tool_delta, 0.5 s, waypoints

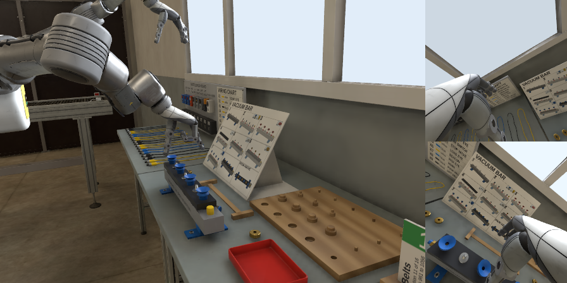R -102 264 981, 0 100 0, 93 0 36, 72, tips 9 -10 133, 16 111 135, 7 47 81, -11 43 72. L -159 -91 1338, 0 100 0, -84 0 -54, 104, tips 9 10 133, 25 -112 135, 6 -113 135, -11 -113 131. Camera 415, -1 24 97, 100 5 0

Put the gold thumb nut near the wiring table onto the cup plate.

R537509501500500500476t504519501i500485501m500500500r500501499 L500500500
